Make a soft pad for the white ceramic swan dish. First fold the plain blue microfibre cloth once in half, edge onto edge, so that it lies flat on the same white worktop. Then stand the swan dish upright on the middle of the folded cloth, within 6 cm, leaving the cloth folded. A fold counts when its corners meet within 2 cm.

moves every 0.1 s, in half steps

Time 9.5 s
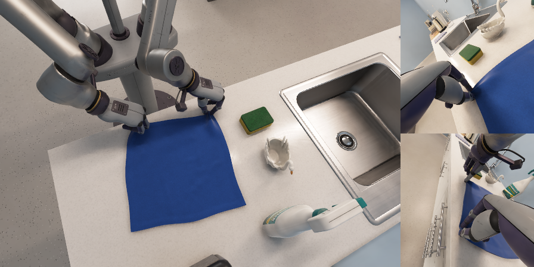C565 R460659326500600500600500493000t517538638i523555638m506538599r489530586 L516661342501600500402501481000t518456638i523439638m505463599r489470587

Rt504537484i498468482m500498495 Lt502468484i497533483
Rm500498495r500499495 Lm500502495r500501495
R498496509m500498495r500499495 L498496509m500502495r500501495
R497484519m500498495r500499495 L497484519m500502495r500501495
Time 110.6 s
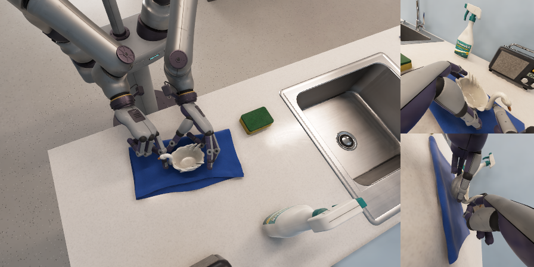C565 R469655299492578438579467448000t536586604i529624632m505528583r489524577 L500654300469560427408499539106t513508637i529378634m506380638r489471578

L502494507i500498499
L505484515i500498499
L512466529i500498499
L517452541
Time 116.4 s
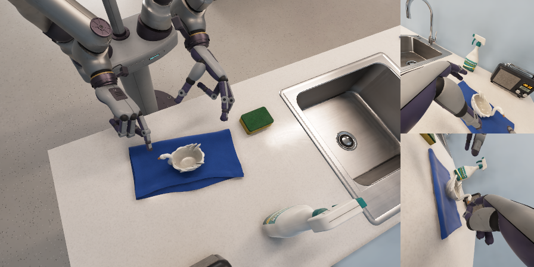C565 R457643309492578438579467448000t536586604i529624632m506528583r489524577 L507626324469560427408499539106t513508637i529375633m505380638r489471578

R450436536
R452440533
R459448528
R470464519
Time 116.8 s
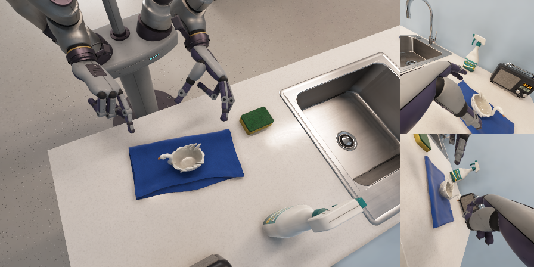C565 R448631316492578438579467448000t536586604i529624632m506528583r489524577 L507626324469560427408499539106t513508637i529375633m506380638r489471578

R480476514
R490488505
R497496500
hold
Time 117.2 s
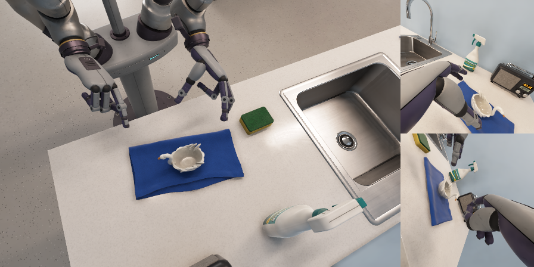C565 R446629317492578438579467448000t536586604i529624632m505528583r489524577 L507626324469560427408499539106t513508637i529375633m505380638r489471578

hold
hold
hold
hold
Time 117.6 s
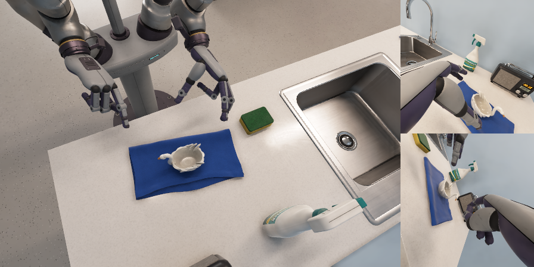C565 R446629317492578438579467448000t536586604i529624632m505528583r489524577 L507626324469560427408499539106t513508637i529375633m506380638r489471578

hold
hold
hold
hold
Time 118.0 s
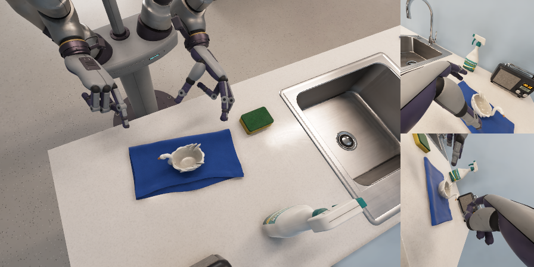C565 R446629317492578438579467448000t536586604i529624632m506528583r489524577 L507626324469560427408499539106t513508637i529375633m505380638r489471578

done
